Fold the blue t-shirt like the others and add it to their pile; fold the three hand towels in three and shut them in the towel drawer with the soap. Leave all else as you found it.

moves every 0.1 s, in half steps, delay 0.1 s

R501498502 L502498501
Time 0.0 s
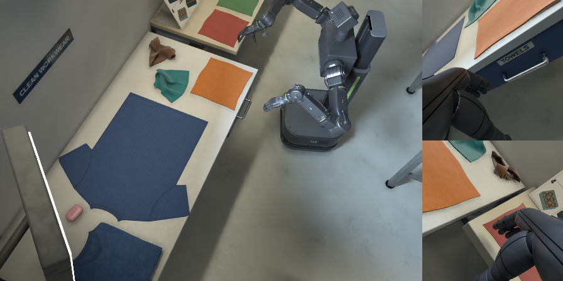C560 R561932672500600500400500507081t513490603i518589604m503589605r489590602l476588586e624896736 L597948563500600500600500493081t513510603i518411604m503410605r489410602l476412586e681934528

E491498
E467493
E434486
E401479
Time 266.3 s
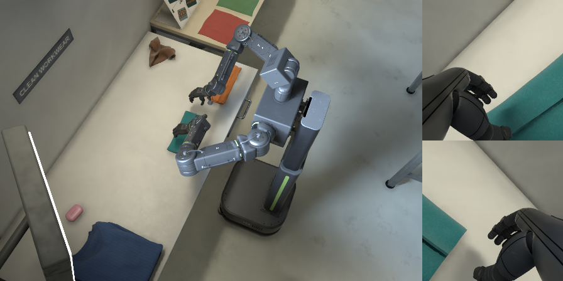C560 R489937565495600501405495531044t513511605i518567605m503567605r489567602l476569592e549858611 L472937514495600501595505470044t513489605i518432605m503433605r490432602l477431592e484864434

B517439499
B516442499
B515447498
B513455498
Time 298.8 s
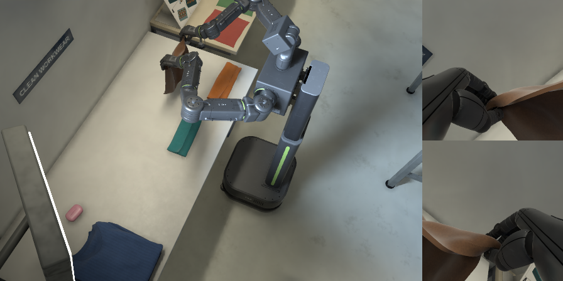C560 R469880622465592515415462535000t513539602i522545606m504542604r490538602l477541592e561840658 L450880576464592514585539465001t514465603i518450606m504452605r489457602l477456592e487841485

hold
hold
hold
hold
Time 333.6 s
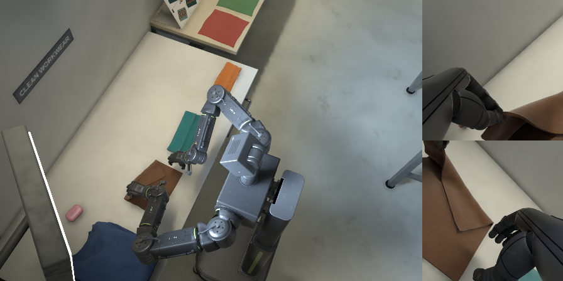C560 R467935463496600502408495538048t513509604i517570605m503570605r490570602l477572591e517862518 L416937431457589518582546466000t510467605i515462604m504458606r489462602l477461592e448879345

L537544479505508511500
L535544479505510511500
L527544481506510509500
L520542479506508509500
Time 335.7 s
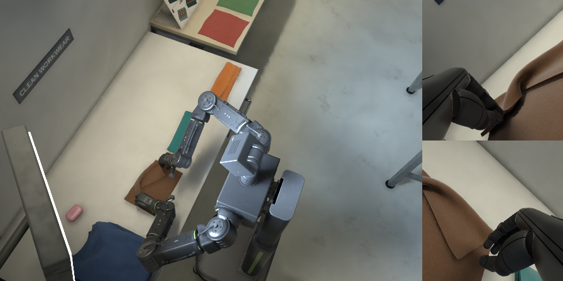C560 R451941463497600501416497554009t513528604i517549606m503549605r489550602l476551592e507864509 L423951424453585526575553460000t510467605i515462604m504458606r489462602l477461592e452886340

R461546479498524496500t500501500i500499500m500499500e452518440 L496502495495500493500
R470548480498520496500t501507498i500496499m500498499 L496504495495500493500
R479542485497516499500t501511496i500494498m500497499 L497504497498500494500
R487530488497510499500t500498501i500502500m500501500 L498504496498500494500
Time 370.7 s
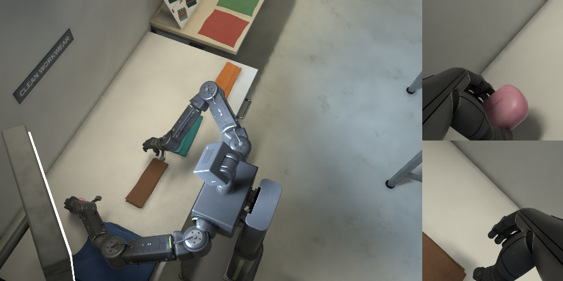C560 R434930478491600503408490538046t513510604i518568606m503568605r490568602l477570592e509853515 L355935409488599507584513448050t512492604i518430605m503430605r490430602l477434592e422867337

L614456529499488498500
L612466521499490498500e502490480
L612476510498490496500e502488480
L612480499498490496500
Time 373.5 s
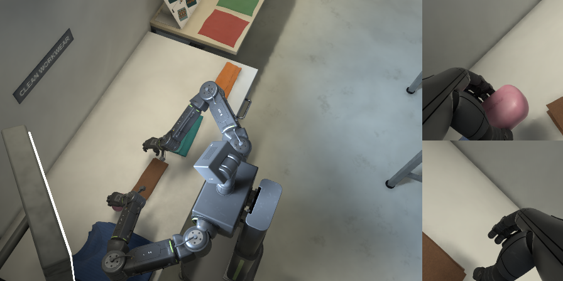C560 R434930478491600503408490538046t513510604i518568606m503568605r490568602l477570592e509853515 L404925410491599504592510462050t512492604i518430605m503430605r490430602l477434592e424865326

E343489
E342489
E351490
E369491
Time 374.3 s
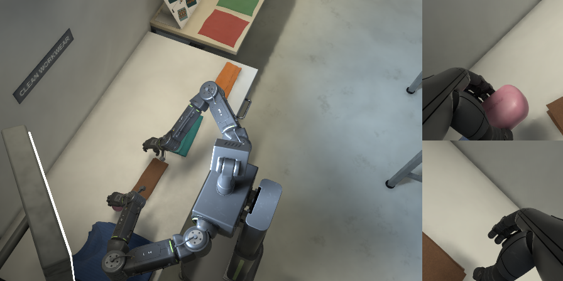C560 R434930478491600503408490538046t513510604i518568606m503568605r490568602l477570592e509853515 L404925410491599504592510462050t512492604i518430605m503430605r490430602l477434592e424865326

hold
hold
hold
hold
hold
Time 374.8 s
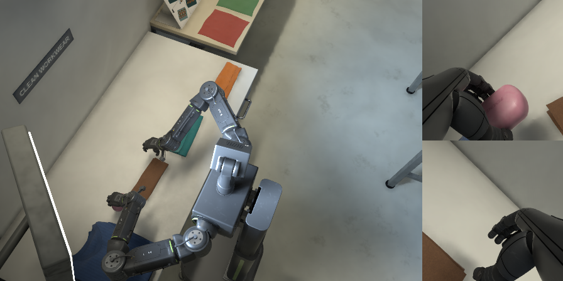C560 R434930478491600503408490538046t513510604i518568606m503568605r490568602l477570592e509853515 L404925410491599504592510462050t512492604i517430605m504430605r490430602l477434592e424865326

E504501
E521503
E549507
E582512
E613517
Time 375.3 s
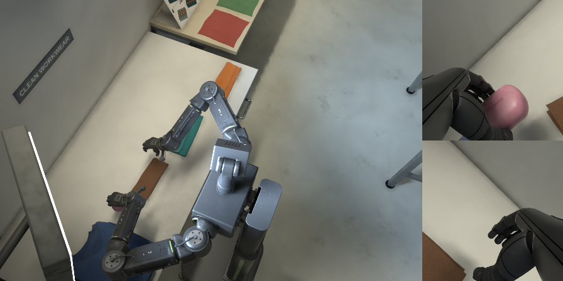C560 R434930478491600503408490538046t513510604i518568606m503568605r490568602l477570592e509853515 L404925410491599504592510462050t512492604i517430605m504430605r490430602l477434592e424865326

E636521
E650523
E653524
E645522
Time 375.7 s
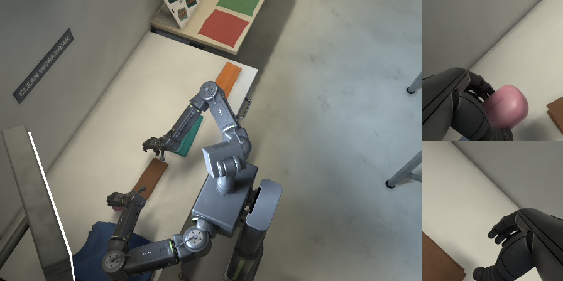C560 R434930478491600503408490538046t513510604i518568606m503568605r490568602l477570592e509853515 L404925410491599504592510462050t512492604i517430605m504430605r490430602l477434592e424865326

E626520
E599515
E565510
hold
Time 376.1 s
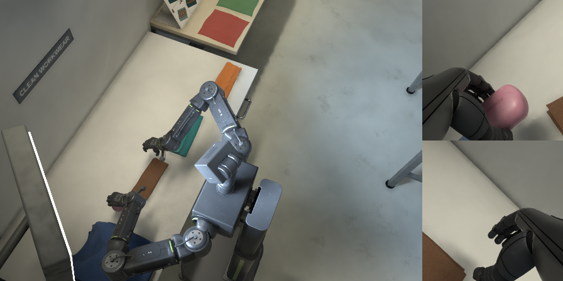C560 R434930478491600503408490538046t513510604i518568606m503568605r490568602l477570592e509853515 L404925410491599504592510462050t512492604i517430605m504430605r490430602l477434592e424865326

hold
hold
hold
hold
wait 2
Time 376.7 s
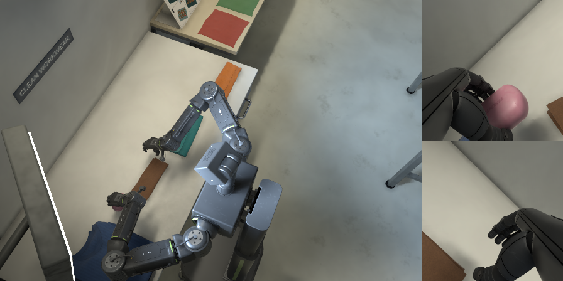C560 R434930478491600503408490538046t513510604i518568606m503568605r490568602l477570592e509853515 L404925410491599504592510462050t512492604i517430605m504430605r490430602l477434592e424865326

B499499500
B496495500
B493489500
R505498501500500500500 B489483501
B486478501
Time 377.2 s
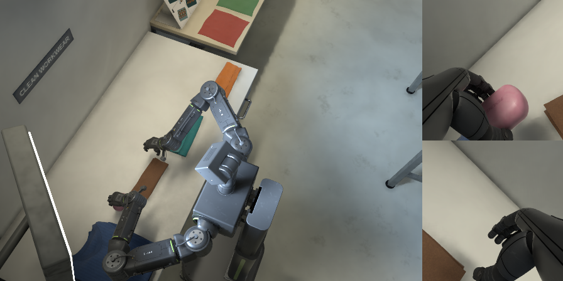C560 R436930479491600504408490538046t513510604i518568606m503568605r490568602l477570592e511853517 L406925411491600504592510462050t512492604i517430605m504430605r490430602l477434592e426865327

B482473500
B479468500
B476463501
B473459501
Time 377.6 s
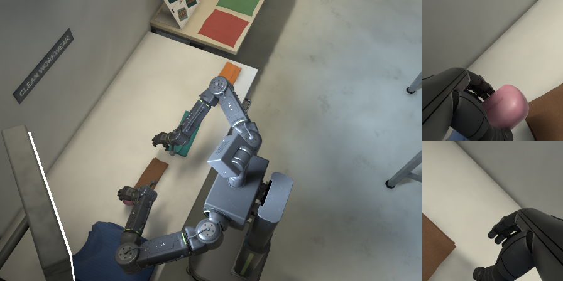C560 R447930487491600504408490537046t513510604i518568606m503568605r490568602l477570592e522853524 L417925419491600504592510463050t512492604i517430605m504430605r490430602l477434592e437865334

B470455501
B467451501
B465448502
B464445502
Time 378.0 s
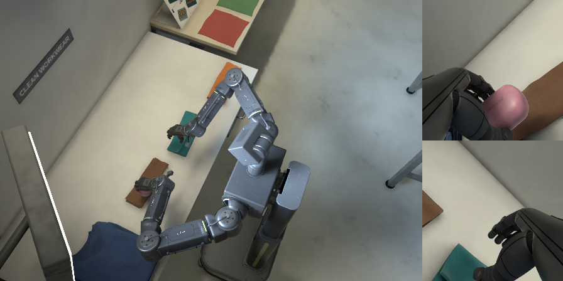C560 R466930500491600503408490537046t513510604i518568606m503568605r490568602l477570592e540853537 L436925431491600504592510463050t512492604i517430605m504430605r490430602l477434592e456865347

B463443501
B461441501
B460440501
B459439502
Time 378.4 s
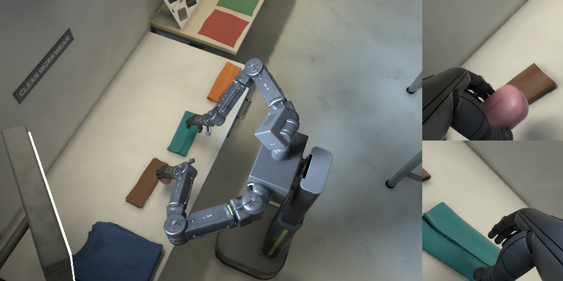C560 R490930516491600503407490537046t513510604i518568606m503568605r490568602l477570592e564853554 L460925447491600504592510463050t512492604i517430605m504430605r490430602l477434592e481865363

Li500510499m499505500r501503501 B459439501
B460438501
B460439501
B461440502
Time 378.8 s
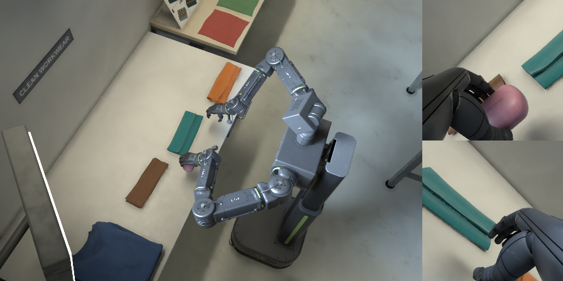C560 R516930533491600503407490536046t513510604i518568606m503568605r490568602l477570592e589853572 L487925465491599504593510464050t512492604i517430605m503430606r490430603l477434592e507865381

B462442502
B463444501
B464447501
B467450501
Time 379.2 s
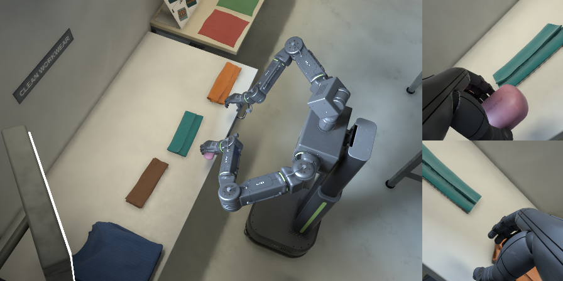C560 R540930551491600503407490536046t513510604i518568606m503568605r490568602l477570592e613853589 L511925482491599504593510464050t512492604i517430605m503430606r490430603l477434592e532865398

B469454501
B472457501
B474461501
B477466501
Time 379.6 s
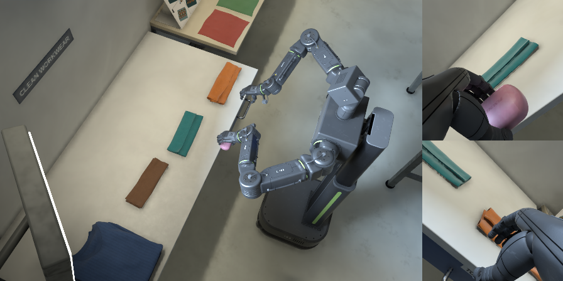C560 R560930564491600503407490536046t513510604i518568606m503568605r490568602l477570592e633853603 L531925496491599504593510464050t512492604i517430605m503430606r490430603l477434592e552865411

B481471501
B484476501
B487481500
B491487500
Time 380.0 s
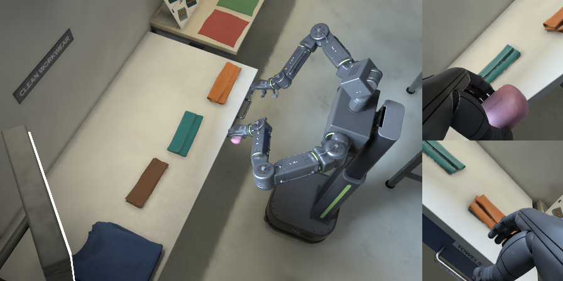C560 R572930573491600503407490535046t513510604i518568606m503568605r490568602l477570592e645853611 L544925504491599504593510465050t512492604i517430605m503430606r490430603l477434592e565865420

B495492500
hold
hold
hold
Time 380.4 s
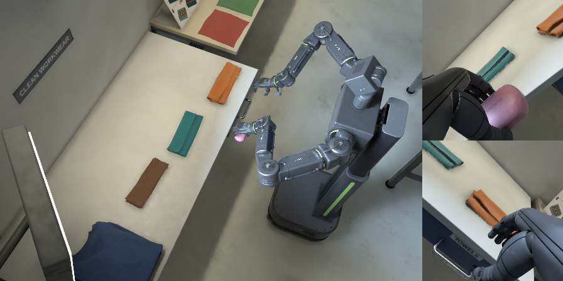C560 R576930576491600503407490535046t513510604i518568606m503568605r490568602l477570592e649853614 L548925507491599504593510465050t512492604i517430605m503430606r490430603l477434592e569865423

hold
hold
R503508501502500503500t500502500i500499500m500499500r500499500l500498500
R504522502502500508500t500506500i500495500m500495500r500495500l500494500
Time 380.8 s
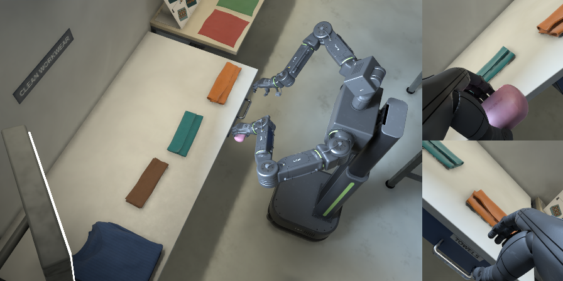C560 R576930575491600503407490535046t513510604i518568606m503568605r490568602l477570592e649853614 L548925507491599504593510465050t512492604i517430605m503430606r490430603l477434592e569865423

R505548504505502513500
R507574508507502521500t500505500i500495500m500495500r500495500
R508600509511504528500t500503500m500499500e492586486
R505618509513504532500t500510499i500494499m500498500e487600477
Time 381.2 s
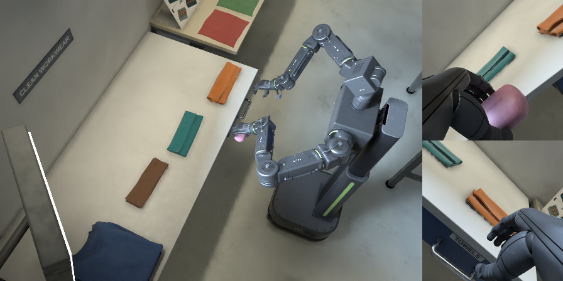C560 R576936576485599506408484536036t513516604i518564606m503563605r490564602l477564592e649859614 L547925507491599504593510465050t512492604i517430605m503430606r490430603l477434592e569865423

R497626506512502533500t500501500i500498500m500499500e478604466
R488630507511500531500t500498500i500501500e475606457
R479622507510500526500i500502500e472598451
R475610509507500521500e473588449
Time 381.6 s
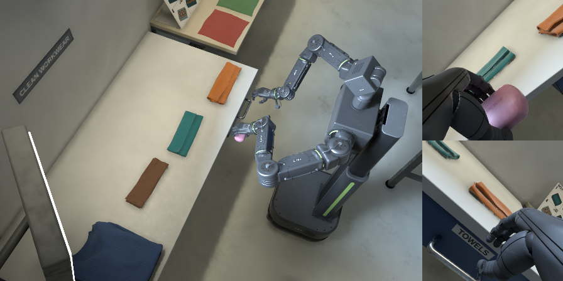C560 R575955578470595512413467536030t513519604i518560605m503562605r490562602l477564592e647874610 L548925507491599504593510465050t512492604i517430605m503430606r490430603l477434592e569865423

R479586507506500515500
R482560505504500511500
R490534503
R497516502
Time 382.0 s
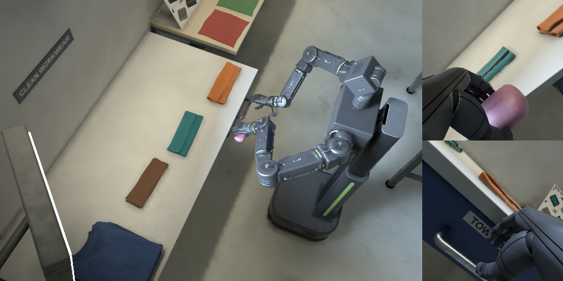C560 R571970580461591516416458534033t513517604i518561605m503562605r490562602l477564592e643886603 L547925507491599504593510465050t512492604i517430605m503430606r490430603l477434592e569865423

hold
hold
hold
hold
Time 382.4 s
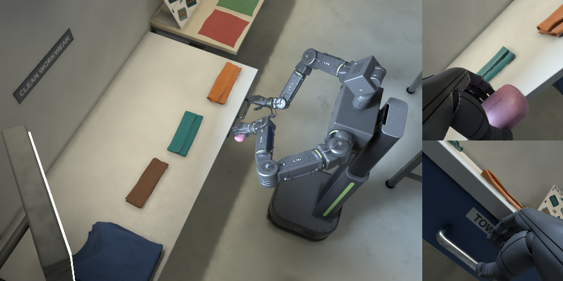C560 R570972580460590516417456534033t513517604i518561605m503562605r490562602l477564592e643888602 L548925507491599504593510465050t512492604i517430605m503430606r490430603l477434592e569865423

hold
hold
R500498500
hold
Lm501505499r499503499
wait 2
R498502501
R495506498
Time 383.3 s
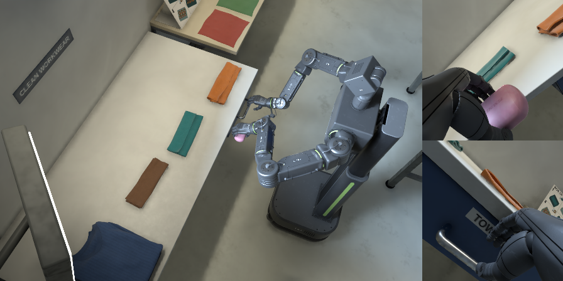C560 R570972580459590516417456534033t513517604i518561605m503562605r490562602l477564592e643888602 L548925507491599504593510465050t512492604i517430605m503430606r489430602l477434592e569865423

R488516500499500498500
R484524500500500496500
R480536502
R479542503500500496500
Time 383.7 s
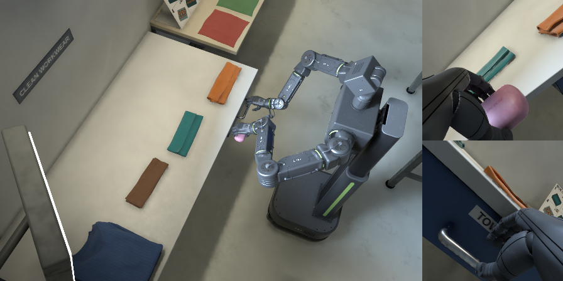C560 R568975580461591516416458534033t513517604i518561605m503562605r490562602l477564592e642889600 L548925507491599504593510465050t512492604i517430605m503430606r489430602l477434592e569865423

R478548506498500497500e478528464
R480548509498500497500
R482544508498500497500
R485538506
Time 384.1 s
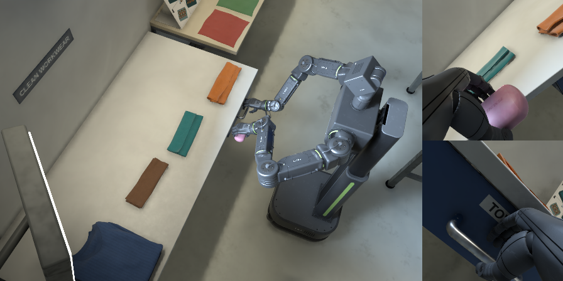C560 R564983582463592515415460534033t513517604i518561605m503562605r490562602l477564592e639893595 L548925507491599504593510465050t512492604i517430605m503430606r489430602l477434592e569865423

R489530504
R490520503499502498500
R495512503
hold
